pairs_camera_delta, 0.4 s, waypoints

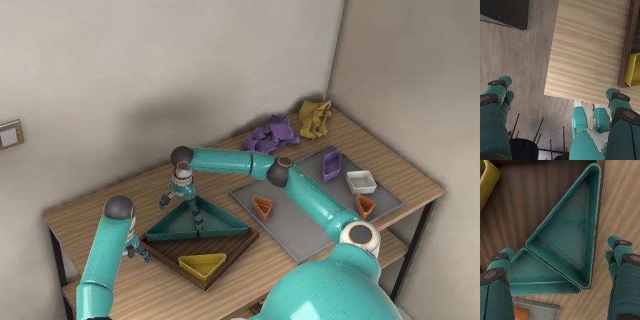R -186 172 1908, -7 76 65, -81 -43 41, 126, tips 0 -75 145, 12 74 147, -12 74 147. L -300 295 1560, -7 76 65, 70 -42 57, 126, tips 0 75 145, 12 -74 147, -12 -74 147. Base. Camera 1469, 7 -76 -65

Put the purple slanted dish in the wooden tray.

R: position x=+28 y=-17 z=+8 rotation rx=+0.0 ry=-0.1 rz=-0.1 grip=-27 thumb thumb_x=+0 thumb_y=+17 thumb_z=+0 index index_x=+0 index_y=-20 index_z=+0 middle middle_x=+0 middle_y=-18 middle_z=-1 | L: position x=+0 y=+0 z=+0 | base forward=+0 left=+0 turn_left=+0.0
